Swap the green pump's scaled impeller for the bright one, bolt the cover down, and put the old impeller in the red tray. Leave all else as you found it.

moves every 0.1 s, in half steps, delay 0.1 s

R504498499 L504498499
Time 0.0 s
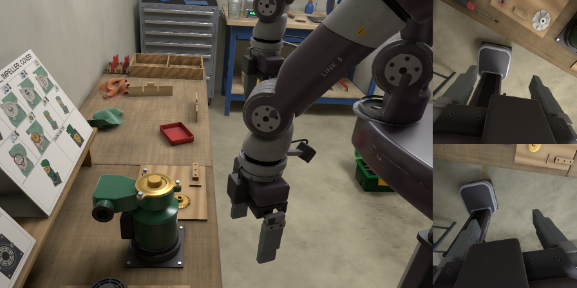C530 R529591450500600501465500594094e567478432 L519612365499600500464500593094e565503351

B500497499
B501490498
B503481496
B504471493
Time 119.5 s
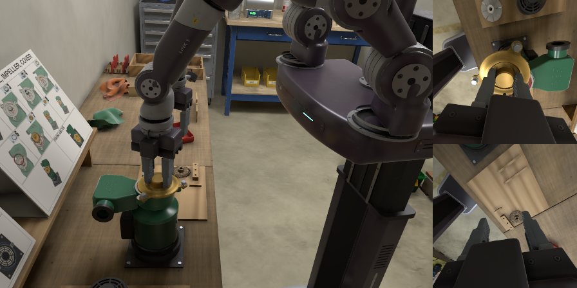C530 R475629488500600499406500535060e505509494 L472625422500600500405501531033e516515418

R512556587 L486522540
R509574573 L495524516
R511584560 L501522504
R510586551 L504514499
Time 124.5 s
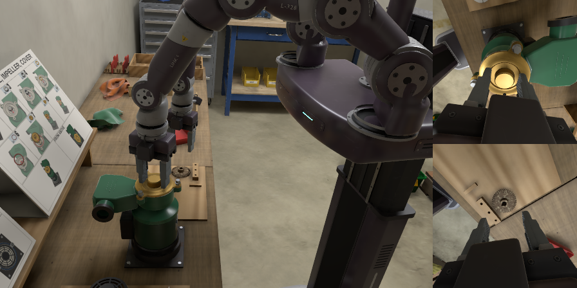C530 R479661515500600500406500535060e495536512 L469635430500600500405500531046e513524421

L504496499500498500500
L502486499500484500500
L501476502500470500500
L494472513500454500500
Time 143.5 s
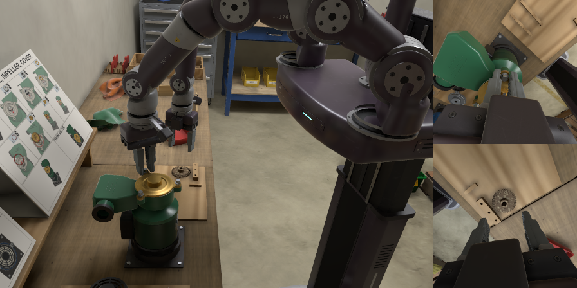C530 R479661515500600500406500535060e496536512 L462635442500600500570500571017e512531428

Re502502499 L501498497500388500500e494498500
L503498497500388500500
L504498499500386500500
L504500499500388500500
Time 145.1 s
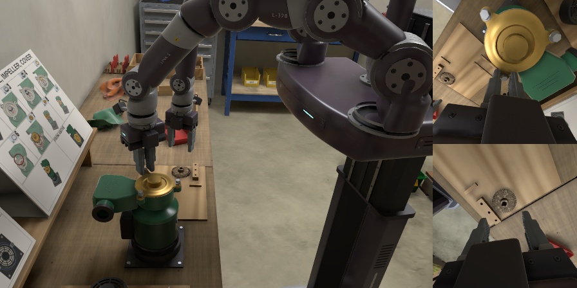C530 R479661515500600500406500535060e496536512 L462635442500600500422500438009e511530428

hold
L503498497500508500500
L503498497500548500500
L503498497500590500500
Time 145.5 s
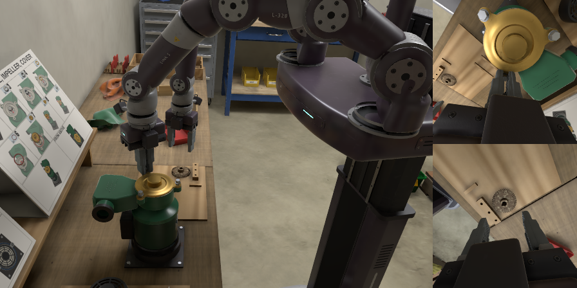C530 R479661515500600500406500535060e496536512 L462635442500600500412500452009e511530428

L503498497501608502500
L503498497501612502500
L503498497500614500500
L503498497500612500500
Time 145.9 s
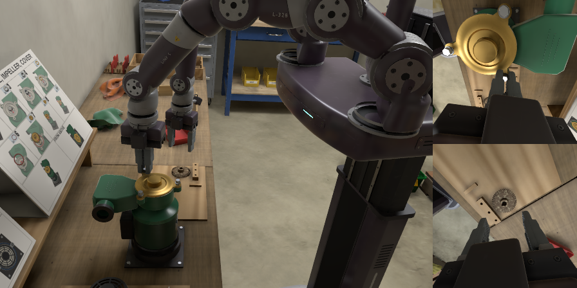C530 R479661515500600500406500535060e496536512 L462635442500600500403500524009e511530428

L501498497500614500500
L501498497500614500500
L501498497500614500500
L501498497500612500500
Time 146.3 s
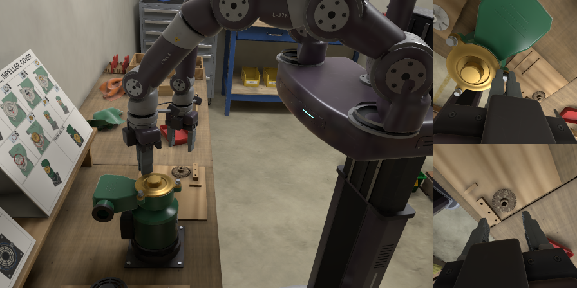C530 R479661515500600500406500535060e496536511 L462635442500600500466500594009e511530428

L501498497500614500500
L501498497500614500500
L501498497502614499500
L502498499502614499500
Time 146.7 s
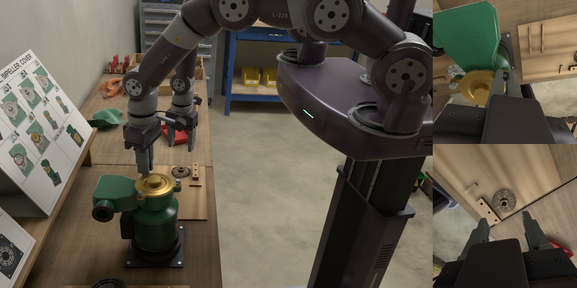C530 R479661515500600500406500535060e496536511 L462635441500600500540500591009e511530428

L502498499501614502500
L502498499501612502500
L502498499500612500500
L502498499500614500500
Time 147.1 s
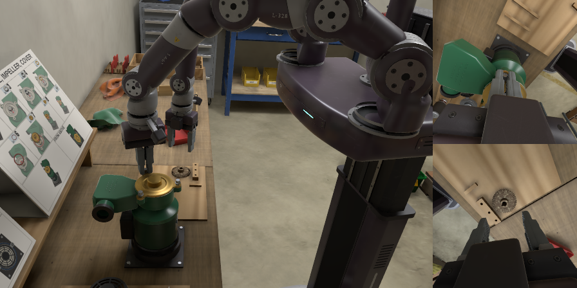C530 R479661515500600500406500535060e496536512 L462635441500600500599500517009e511530428

L502498499503614501500
L502498499503612501500
L504498499500614500500
L504498499500612500500
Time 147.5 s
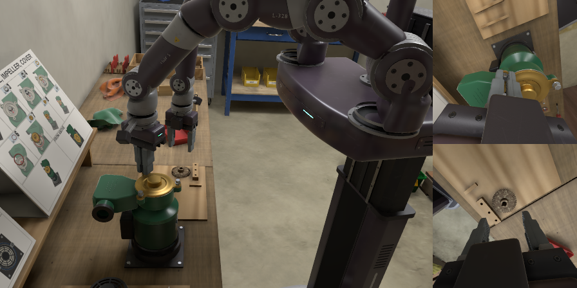C530 R479661515500600500406500535060e496536512 L462635441500600500576500436009e511530428

L504498499502614499500
L504498499502606499500
L504498499501564502500
L504498499501522502500
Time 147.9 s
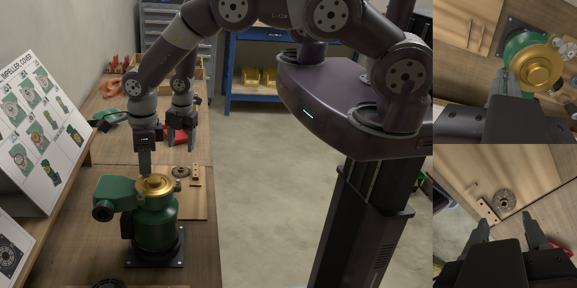C530 R479661515500600500406500535060e496536512 L462635441500600500518500402009e511530428

hold
hold
L504498499500500500514
L504498499500500500508
hold
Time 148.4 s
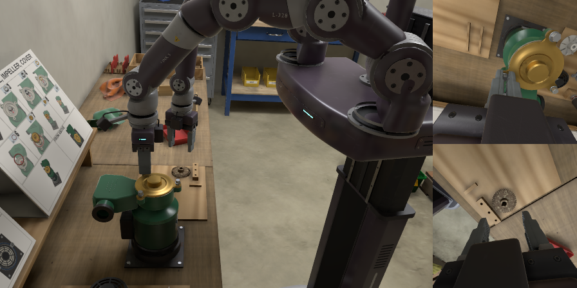C530 R479661515500600500406500535060e496536512 L462635442500600500514500401014e511530428

L501498497
L501498497502492499500
L501498497500450500500
L502498499500408500500
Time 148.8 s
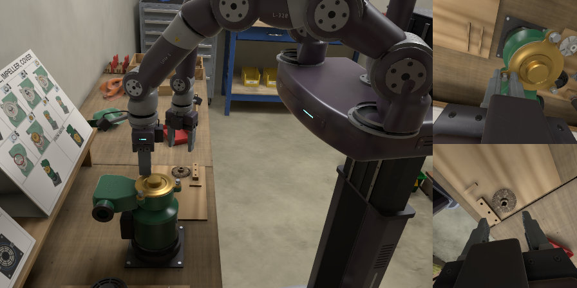C530 R479661515500600500406500535060e496536512 L462635441500600500522500402017e511530428

L504498499500392500500
L504498499500388500500
L502498499500386500500
L501498497498386501500
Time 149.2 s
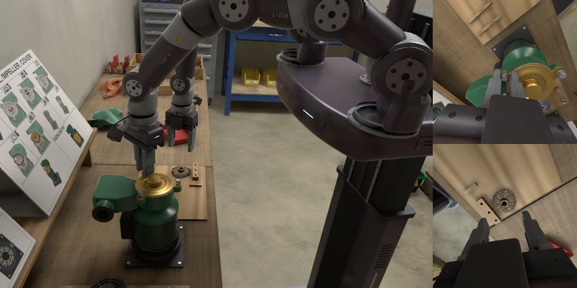C530 R479661515500600500406500535060e496536512 L462635442500600500587500451017e511530428

L503498497497388499500
L504498499500388500500
L502498499500386500500
L502498499500386500500
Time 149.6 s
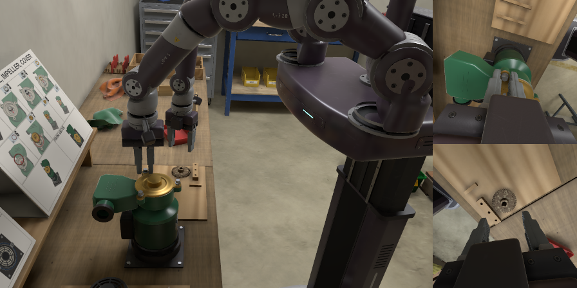C530 R479661515500600500406500535060e496536512 L462635441500600500597500524017e511530428

L504498499500386500500
L504498499500386500500
L503498497500388500500
L501498497500386500500
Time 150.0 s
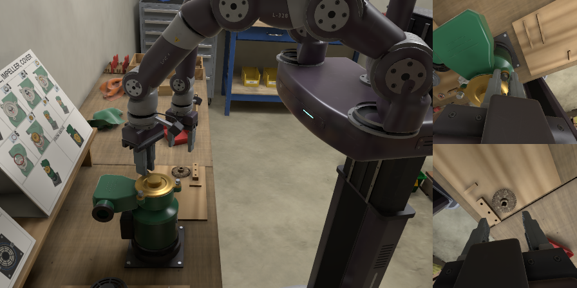C530 R479661515500600500406500535060e496536512 L462635442500600500544500590017e511530428

L502498499500384500500
L504498499500388500500
L504498499500386500500
L502498499500388500500
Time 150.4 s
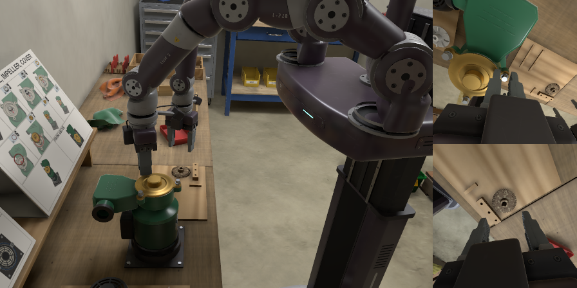C530 R479661515500600500406500535060e496536512 L462635441500600500449500586017e511530428

L502498499500388500500
L504498499500386500500
L503498497500386500500
L503498497498388501500
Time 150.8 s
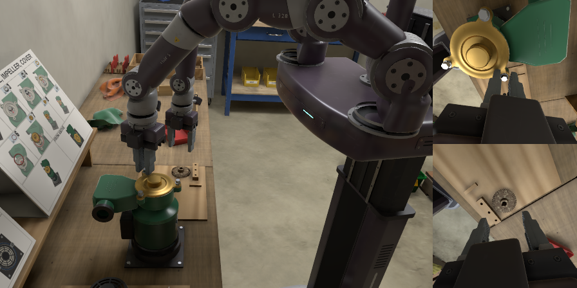C530 R479661515500600500406500535060e496536512 L462635442500600500401500517017e511530428

L502498499498386501500
L502498499500394500500
L502498499500434500500
L504498499500478500483
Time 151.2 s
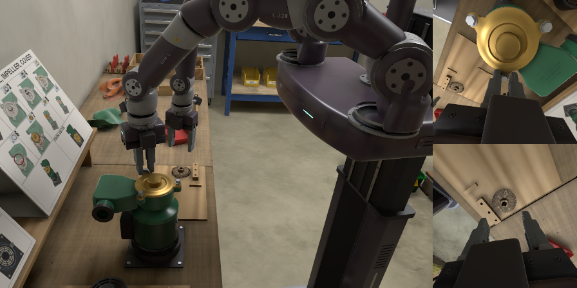C530 R479661515500600500406500535060e496536512 L462635441500600500419500441017e511531428

hold
hold
hold
L503498497500508500500
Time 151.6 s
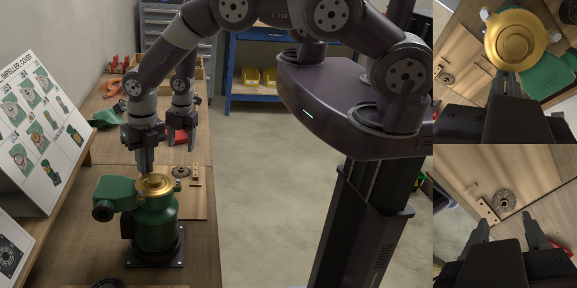C530 R479661515500600500406500535060e496536512 L462635442500600500421500438009e511530428

L503498497500546500500
L503498497500586500500
L503498497501602502500
L503498497502606499500
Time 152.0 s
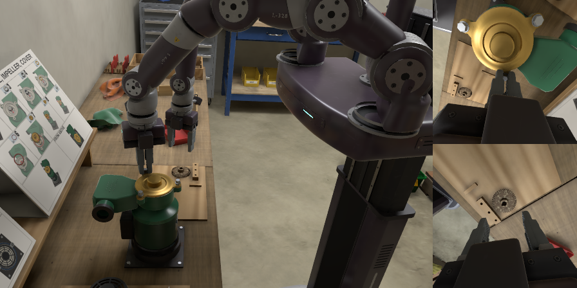C530 R479661515500600500406500535060e496536512 L462635442500600500401500488009e511530428

L503498497502606499500
L501498497500606500500
L501498497500608500500
L501498497500606500500
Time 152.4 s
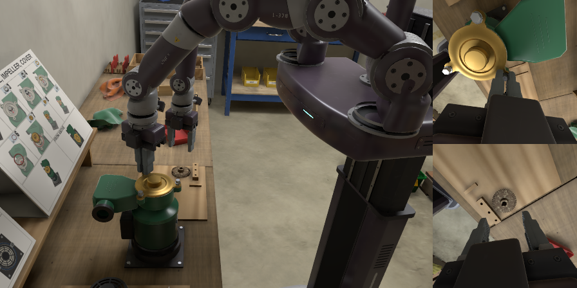C530 R479661515500600500406500535060e496536511 L462635442500600500424500565009e511531428

L501498497500606500500
L501498497501606502500
L501498497503608501500
L501498497500608500500
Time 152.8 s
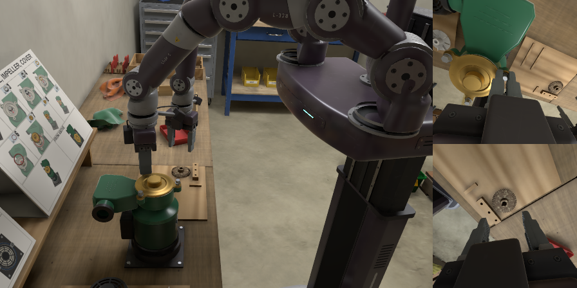C530 R479661515500600500406500535060e496536511 L462635442500600500495500600009e511530428

L501498497500608500500
L501498497500604500500
L502498499501606502500
L502498499501606502500
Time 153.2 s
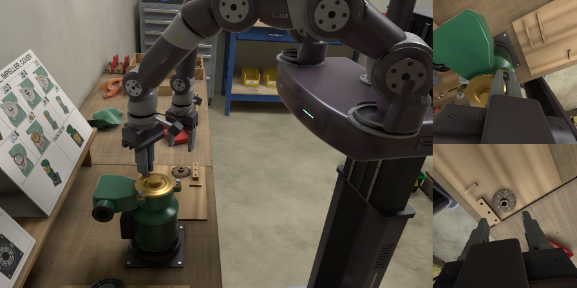C530 R479661515500600500406500535060e496536512 L462635441500600500562500579009e511531428

L502498499500606500500
L502498499500606500500
L502498499502606499500
L502498499502608499500
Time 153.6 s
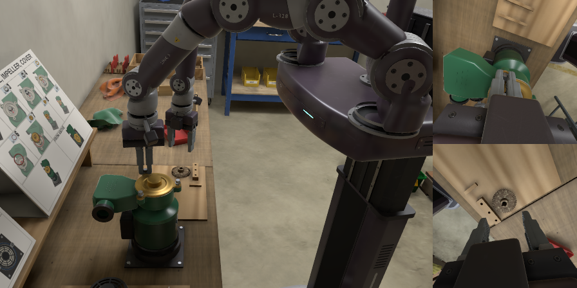C530 R479661515500600500406500535060e496536512 L462635441500600500600500509009e511531428

L502498499503608501500
L502498499503608501500
L502498499501606502500
L504498499501600502500
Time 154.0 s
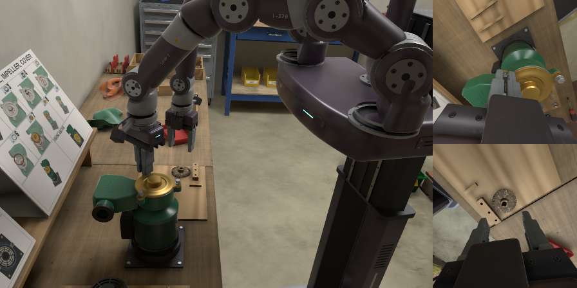C530 R479661515500600500406500535060e496536512 L462635441500600500574500433009e511531428

L504498499500562500500
L502498499500522500500
hold
hold
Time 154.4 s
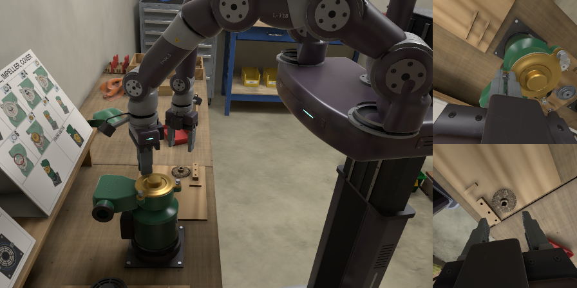C530 R479661515500600500406500535060e496536512 L462635442500600500544500410009e511531428

L501498497500500500515
L501498497500500500507
hold
hold
